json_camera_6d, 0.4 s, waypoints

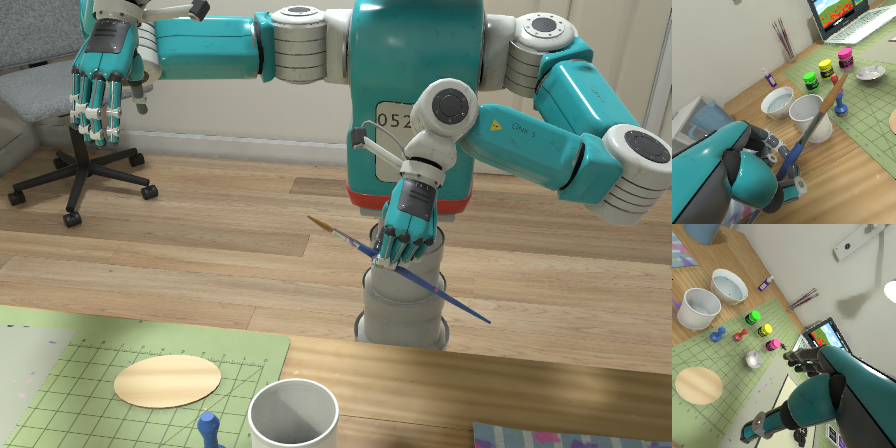R -198 -96 656, 0 85 52, -16 52 -84, 63, tips 10 -8 81, 14 69 82, 3 70 83, -8 70 80, -19 69 68. L 40 39 694, -38 78 49, 5 -51 86, 3, tips 11 -19 72, 12 -35 73, 4 -29 47, -7 -26 41, -14 -26 38. Camera 1307, 0 -85 -52
{"right": {"position": [-0.198, -0.096, 0.656], "rotation": [0.987, 0.080, -0.137, -0.158, 0.517, -0.841], "gripper": 0.063, "thumb": [0.010, -0.008, 0.081], "index": [0.014, 0.069, 0.082], "middle": [0.003, 0.070, 0.083], "ring": [-0.008, 0.070, 0.080], "little": [-0.019, 0.069, 0.068]}, "left": {"position": [0.040, 0.039, 0.694], "rotation": [-0.925, -0.350, -0.151, 0.054, -0.513, 0.857], "gripper": 0.003, "thumb": [0.011, -0.019, 0.072], "index": [0.012, -0.035, 0.073], "middle": [0.004, -0.029, 0.047], "ring": [-0.007, -0.026, 0.041], "little": [-0.014, -0.026, 0.038]}}

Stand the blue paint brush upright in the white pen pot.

{"right": {"position": [-0.198, -0.096, 0.656], "rotation": [0.987, 0.080, -0.136, -0.158, 0.516, -0.842], "gripper": 0.063, "thumb": [0.010, -0.008, 0.081], "index": [0.014, 0.069, 0.082], "middle": [0.003, 0.070, 0.083], "ring": [-0.008, 0.070, 0.080], "little": [-0.019, 0.069, 0.068]}, "left": {"position": [-0.002, 0.006, 0.628], "rotation": [-0.765, -0.560, -0.318, 0.019, -0.513, 0.858], "gripper": 0.000, "thumb": [0.012, -0.022, 0.072], "index": [0.012, -0.033, 0.071], "middle": [0.004, -0.029, 0.046], "ring": [-0.007, -0.026, 0.041], "little": [-0.014, -0.026, 0.038]}}
